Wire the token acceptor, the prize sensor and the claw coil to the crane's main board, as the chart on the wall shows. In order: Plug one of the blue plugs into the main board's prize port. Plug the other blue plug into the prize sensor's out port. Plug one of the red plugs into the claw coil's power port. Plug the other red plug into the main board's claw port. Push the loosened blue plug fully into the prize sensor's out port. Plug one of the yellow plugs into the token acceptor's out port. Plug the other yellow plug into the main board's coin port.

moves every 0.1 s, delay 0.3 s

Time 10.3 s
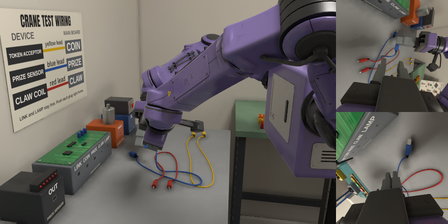C516 R480594470478583449541555573007e544528561 L492581447487564575528429565032e548502352

L497515518
L499509510
hold
L500501501
hold
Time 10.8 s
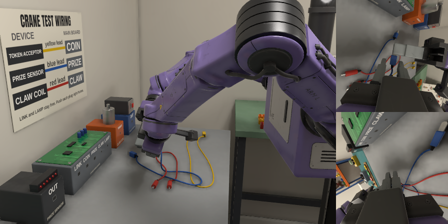C516 R481591461471571436528571565007e545533563 L490591459487565575528429565032e537508360

hold
L500500500500500500468
hold
hold
L500500500500500500500
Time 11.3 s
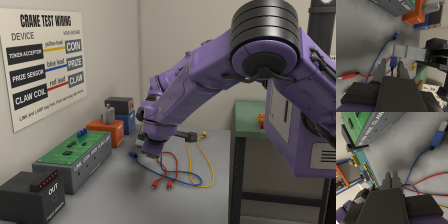C516 R481591461471571436529570565007e545533563 L490592460487564575528429565032e536508361

R500499500500500500500
hold
hold
hold
R500500500500500500519
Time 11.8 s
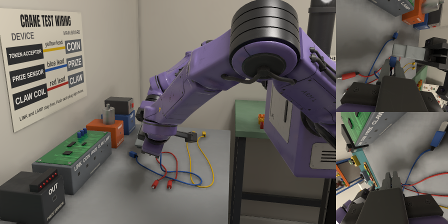C516 R481591461472571436528570565007e545533563 L490592460487564576529429565015e536509361

hold
hold
hold
hold
hold
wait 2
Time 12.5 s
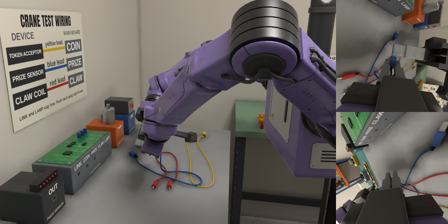C516 R481591461472571435528571565007e545533563 L490592460487564576529429565015e536509361

R503494506
R507484516501501499500
R508480520
R506485515 Le499508492
Le498513488
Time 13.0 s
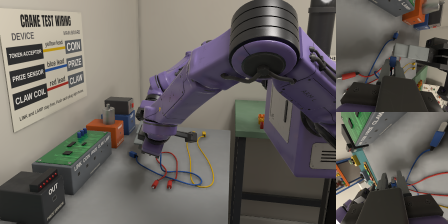C516 R481591462472571435528570565026e545533563 L490592460487564576528429565015e536509361

Le497517485
Le498515486
Le498517486
Le498518487
Le498520486
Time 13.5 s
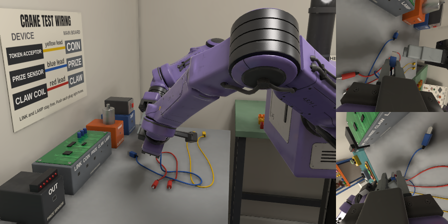C516 R483586467472572436529570565026e550531567 L490592460487564576528429565015e535512358

Le498521486
R501496511504502496500 L493501500494499502500
R503490532511506489500 L482502500483496505500e498467535
R503485553519511482500 L469502500470492509500e503435573
R503485567526515478500e508470494 L459501499460489512500
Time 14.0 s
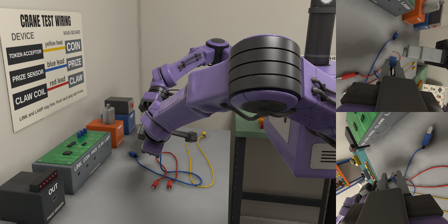C516 R483586467472572436530570565026e549531567 L490592460487564575528429565015e534520352

R501486572530518476500 L450503497455487515500
R500487572533520476500 L444507494455486516500
R499487566532520479500 L448514493463489515500
R499488556528517484500e495472476 L458521494477493510500
R500491541521512490500e496482483 L473521495489497506500
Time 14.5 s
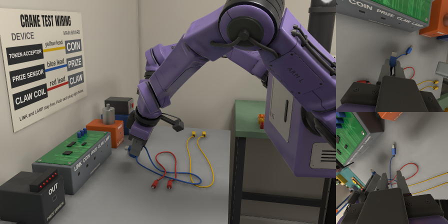C516 R484581490485593466557536574026e553522566 L476594460470588536526471592015e535500380

R500494522512507494500
L495506498
hold
hold
hold
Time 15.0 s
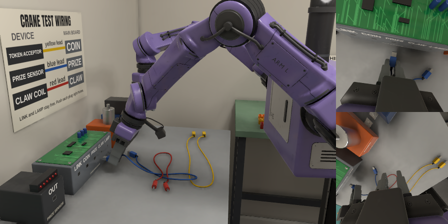C516 R483577509500600499575501566026e552511558 L461601457458590508519500598015e536501408

L495500499500499499500
L491499498
L488499499
L489499500
L490500501
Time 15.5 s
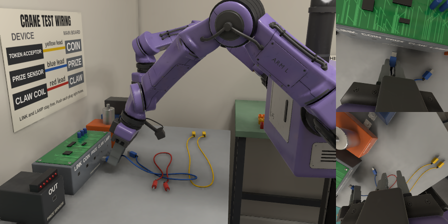C516 R483577510500600500575500566026e551511557 L461601457458591508519500598015e536501409

L492500501
L492500501
L492500501
L491499502
L492500502
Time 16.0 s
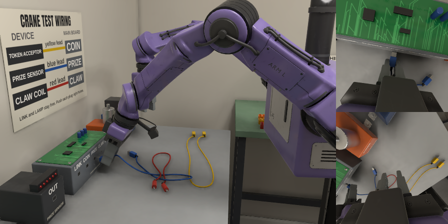C516 R483577510500600500575500566026e551511557 L456601457459591508518500598015e533504408

L493500502
hold
hold
hold
L494500501
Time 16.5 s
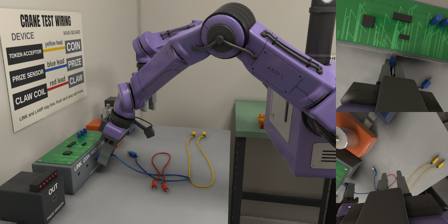C516 R484577509500600500575500566026e551511557 L454601458459591508518500598015e531507408

L491500502
L489500502
L489500502
L490500502
L493500501
L497500501
L500500500
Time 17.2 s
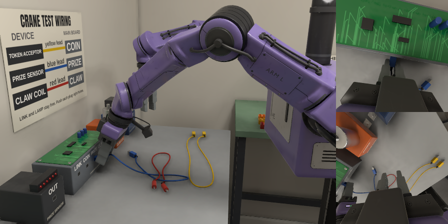C516 R484576509500600500575500566026e551511557 L452601458460591508518500598015e530508408

L501500500
hold
hold
R501500500
hold
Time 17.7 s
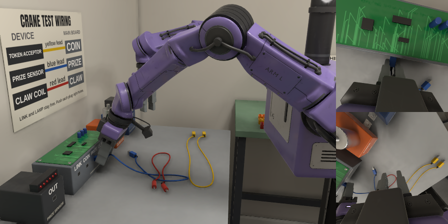C516 R483577510500600500575500566026e551511557 L452601458459591508518500598015e531507408

hold
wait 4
R495509492500499500500 L502500500500500500517
R489519482 L502497500
R482531472501498500500 L506483499501501499500
R479537467501498501500e470515474 L511469498504503497500
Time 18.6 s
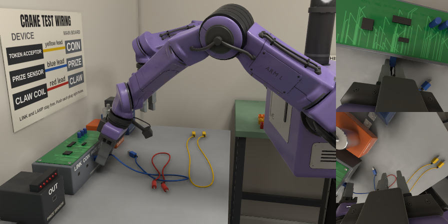C516 R483577510500600500575500566026e552511558 L452601458459591508518500598015e531507408

R478541465500497501500 L526464497513509489500
R480541467 L541469497524517481500e492503411
R483537472 L549476498533522477500e485527392
R487531479 L550480497538525476500
R492520487 L549481496541524478500
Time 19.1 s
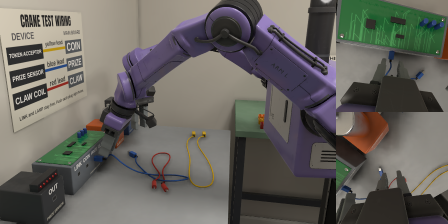C516 R476591498500600500573499568026e542515549 L458592458465592517523491597032e533503402

L548480495542523480500
L543481495538519484500
R501500501500499500500 L535484495532515488500
R500500500 L521489497521509492500
L510495498
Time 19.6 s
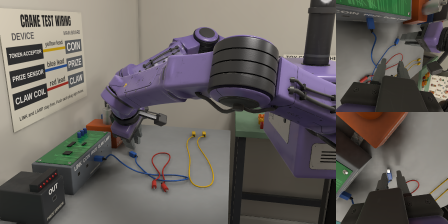C516 R471601491500600500573500569026e535521541 L479583457507572569540434564032e529520360

L503498500504502498500
hold
hold
R495510501
R489520502500501500500
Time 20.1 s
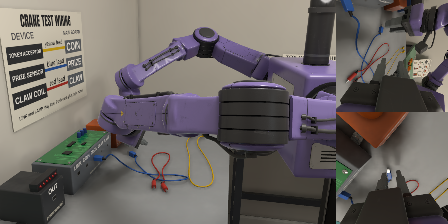C516 R471601491500600500572500569026e534521541 L486579455520552583540418542032e531533350

R487526503
R488522503
R493513502
hold
hold
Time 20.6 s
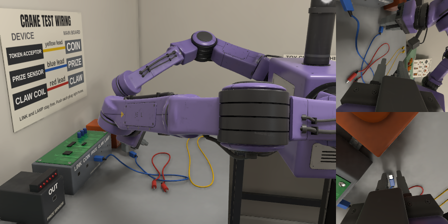C516 R469606491500600500573500569026e532524539 L486579455521552583540418542032e531533350

hold
hold
R500500500500500500474
hold
L500500500
hold
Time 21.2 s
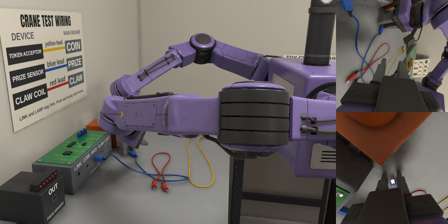C516 R467609492500600500573500569026e531526538 L486579455521552583540418542032e531533350

R501498499e502501504
R506489498499500501500e505495508
R513478495497500504500e512487517
R521470488489499511500
R527467480482498518500 L501500501
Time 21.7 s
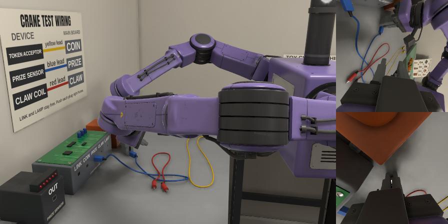C516 R467609492500600500573500569007e531526538 L486580455521552583540418542032e530533350

R529469475476497524500 L503504508
R528472473474497526500e542500554 L505510517
R524478476476497524500 L507517527
R518483480480497519500 L508521532
R511489488488498511500 L509522534
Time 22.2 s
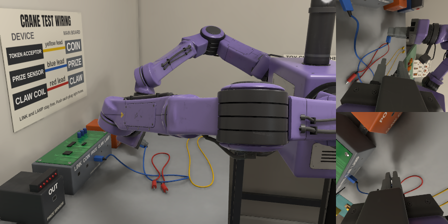C516 R475598486482597483569524568007e542520553 L486580456521552583539418541032e530534350

R505495494494499505500 L509521532
L507517526
L505513520
L503507512
hold
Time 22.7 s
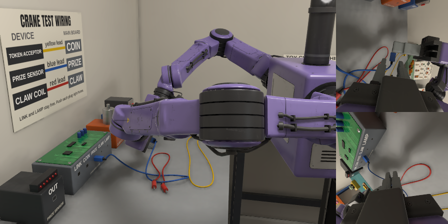C516 R483591479460582459557557559007e553522566 L490589470521552583540418542032e525536358

hold
hold
hold
hold
hold
hold
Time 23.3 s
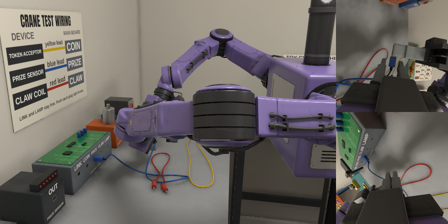C516 R483591479460582459557557559007e553522566 L491591474521552583540418542032e523537362

L499500499
hold
hold
hold
L500500500500500500468
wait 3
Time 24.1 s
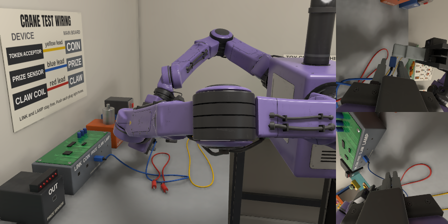C516 R483591479460582459557557559007e553522566 L491591474521552583540418542032e523537362

hold
hold
R501499500500500500519
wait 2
R500500500
R503493503501499500500
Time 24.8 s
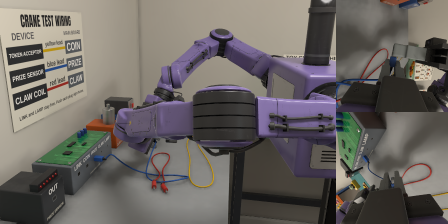C516 R483591479460582459557557559026e553522566 L491591474521552583540418541015e523537362

R509481509502498501500
R510471511508492501500 L496500491496498501500
R507470509518482502500 L488501474489495504500e508481491
R499475503527473501500e487482479 L478501455481492507500
R493483497531467500500 L470502439475489510500
R490488493532464498500 L466502432473487511500
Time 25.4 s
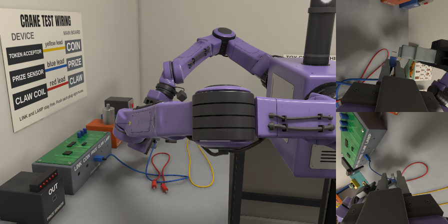C516 R485586481461583460555556562026e556521568 L490592473521553582539418542015e523537361

R489490493530463496500 L465502429472486512500
R490490494527466495500e473490459 L465501429472485513500
R492491495522471495500 L465500428472484514500
R494494497515479496500 L464499427473483515500
R497497498508488497500 L464498427473483516500e521460518
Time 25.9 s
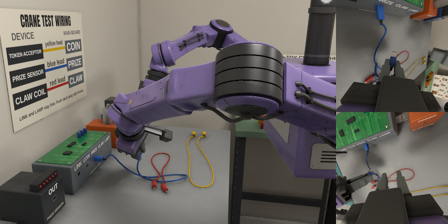C516 R482579481474595483517522596026e548513556 L479593450500578563539442571015e531520357

R499499500 L463500429475484516500
L461506433478485516500
L463515444483489513500
L467523461489493509500
L477523479
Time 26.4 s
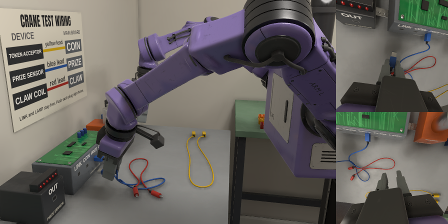C516 R480576479483599498488500599026e542512545 L464593419471592526527481594015e540503361

L487516491
L495506497
hold
hold
R500500500
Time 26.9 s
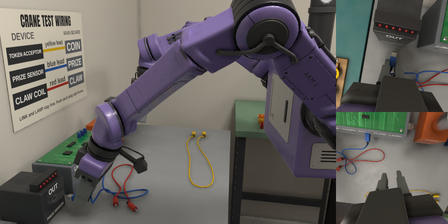C516 R480576479483599498489500599026e542512546 L452600404459591508518499598015e537502369

L497500500
L492499499
L488498499
L487499499
L488500500
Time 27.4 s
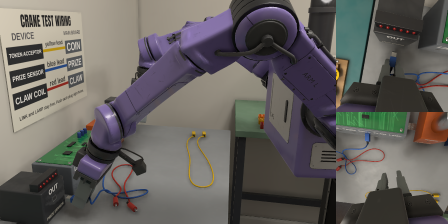C516 R480576479483599498489500599026e542512546 L452601403459591508519500598015e536502369

L490500501
L492499501
L493499502
L492499502
L491500502
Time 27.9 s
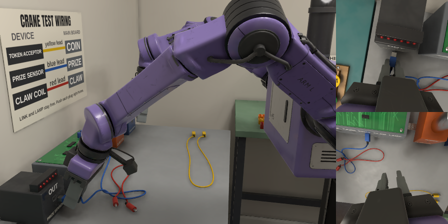C516 R480576479483599498489500599026e542512546 L447600403459591508519500598015e534505369

L492500502
hold
hold
hold
L495500501
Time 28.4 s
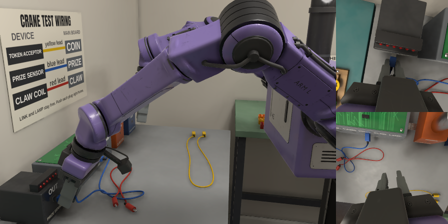C516 R480576479483599498489500599026e542512545 L444600404459591508518500598015e532507370

L492500502
L490500502
L489500503e495507500
L489500502
R497502501500500500500
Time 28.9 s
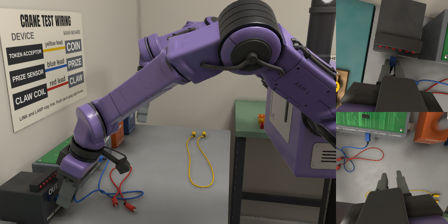C516 R480576479483598498489500599026e542512545 L443600404459591508519500598015e531508370

L497500501
L500500500
R498501500 L501500500
hold
hold
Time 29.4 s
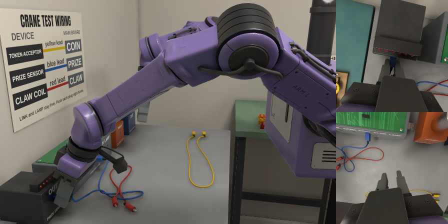C516 R481576479483598498489500599026e542512546 L442600404460591508519500598015e530510370

hold
R498502486488495497506 L501500500500500500511
R496505472475490494500 L501497500
R493508458462486492500e487548520 L505484500500499500500
R492508451455484492500e485559519 L509470500502495498500
R491506448451483494500e485568515 L515469500506483495500
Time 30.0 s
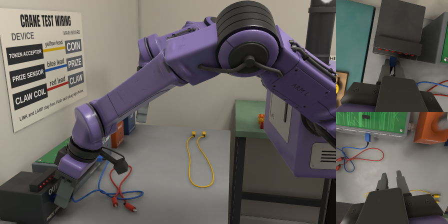C516 R480576478483599495488503599027e542512546 L442600404458591508518500598020e531509370

R491503449451484496500e486570507 L518478501511470491500
R492502455455487498500 L520492502514460488500
R492501465463491499500 L519499504515455487500
R494501478475495499500 L519502504513454487500
L519503504512454487500e501492520
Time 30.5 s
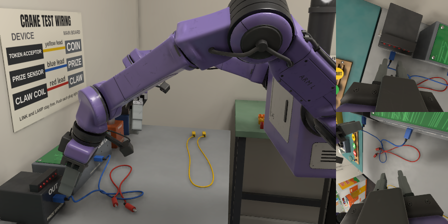C516 R477579458502578438470560574032e536536552 L446591404461592507502493600026e536503370

L519502504510454487500e501494520
R501499499 L519503504509453488500
L519503504508452488500
L519503504507452489500
L519502504505452489500
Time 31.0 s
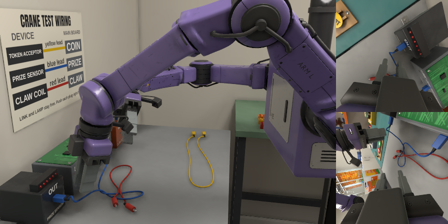C516 R475580449510553416466582547032e533550550 L453592406474596505444481580026e537498378

L519503503503452489500e502497523
L521505504502453489500
L522510505501455490500
L522518505500466492500
L520523505500478495500
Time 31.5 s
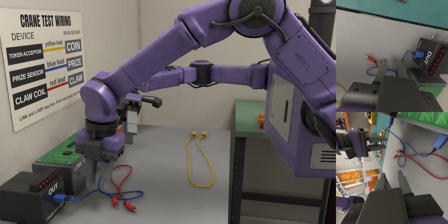C516 R475580449510552415466582546032e533550551 L462593407488599502403488522026e538496389

L514519503499490498500
L507511501
L502503500
hold
hold
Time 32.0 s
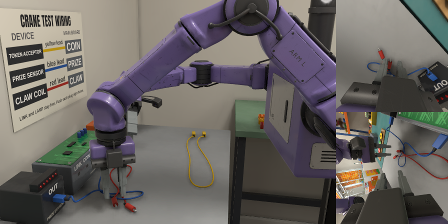C516 R475580449510552415466582546032e533550551 L471600410500600500405500468026e538496396

L500511501501500500489
L499521501
L499526501
L499522500
L500513500
hold
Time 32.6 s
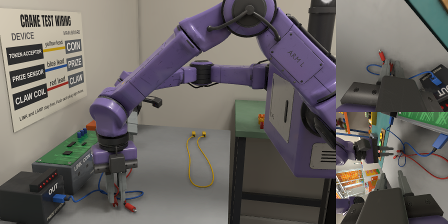C516 R475580449510552415466582546032e533550551 L471604410500600500405500468015e537498397

hold
hold
hold
hold
hold
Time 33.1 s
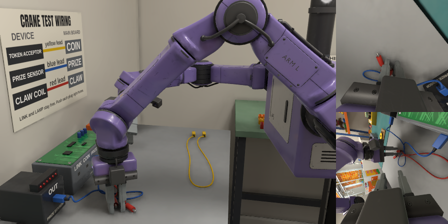C516 R475580449510552415466582546032e533550551 L471609410500600501405500468015e534500398

hold
L500500500500500500485
hold
hold
hold
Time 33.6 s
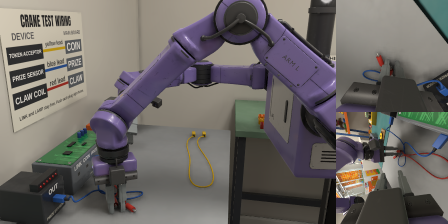C516 R475580449510552415466582546032e533550551 L471609410500600501405500468015e534500398

L500498500500501500500
L500486502502506501500
L500473505504512504500
L499469511508523508500e516482471
L499475516511533512500
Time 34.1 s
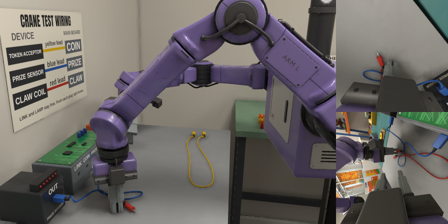C516 R475580449510552415466582546032e533550551 L471609410500600501405500468004e534500398

L499483519512540515500
L498486519512542518500
L498487519511542520500
R500501499 L498487520510541522500
R501504492 L498487520508540525500
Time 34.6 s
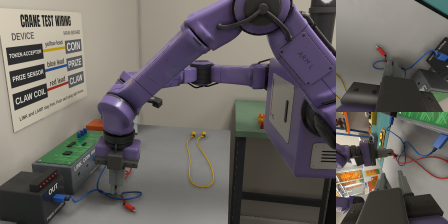C516 R475580449510552415466582546032e533550551 L471599415488598515401487508004e540495386

R502510484 L498487519506538526500
R503516473 L499488516505532524500e505515459
R504521467 L499490513503526520500e504515467
R504522464 L500494508502516513500
R504521466 L500497504
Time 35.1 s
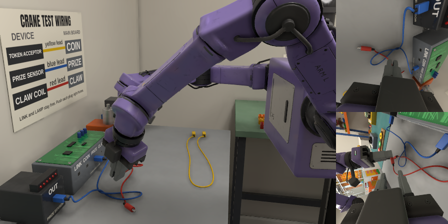C516 R476582446510552415466582546032e533551549 L470593424472588539432453557004e543497367

R503516473 L501499502501502502500
R503512480
R502507489 L500500500
hold
R500501499
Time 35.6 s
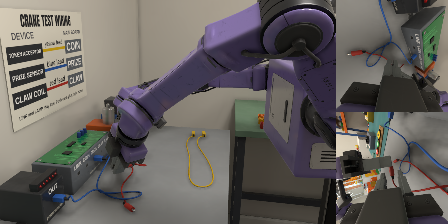C516 R477590432510552415466582546032e529554541 L469591426467582547452443566004e544501358

hold
hold
R500500500500500500468
hold
hold
hold
